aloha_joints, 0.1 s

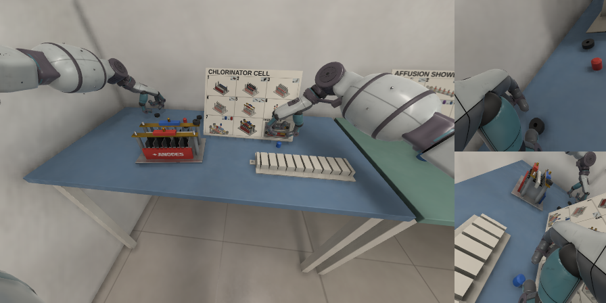R joints 117 24 -73 72 109 -79 -57, 834 15 56, 1 0 -100, -20 98 0, 19, tips 25 31 133, 25 86 135, 9 54 93. L joints -29 119 41 54 141 -45 -43, 854 710 36, 0 0 -100, -97 26 0, 22, tips 25 -29 134, 25 -87 135, 9 -55 92. Torso joints 285. Camera 255 31 422, 71 28 -65, 37 -93 0
[-0.514, 2.078, 0.713, 0.949, 2.464, -0.794, -0.745, 0.18, 0.025, -0.029, 0.134, 0.025, -0.087, 0.135, 0.009, -0.055, 0.092, 2.045, 0.426, -1.283, 1.252, 1.897, -1.373, -0.997, 0.16, 0.025, 0.031, 0.133, 0.025, 0.086, 0.135, 0.009, 0.054, 0.093, 0.285]

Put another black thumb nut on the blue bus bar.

[-0.538, 2.079, 0.722, 0.945, 2.473, -0.780, -0.756, 0.18, 0.025, -0.029, 0.134, 0.025, -0.088, 0.136, 0.009, -0.055, 0.093, 2.045, 0.426, -1.283, 1.253, 1.897, -1.373, -0.996, 0.16, 0.025, 0.031, 0.133, 0.025, 0.086, 0.135, 0.009, 0.055, 0.092, 0.284]
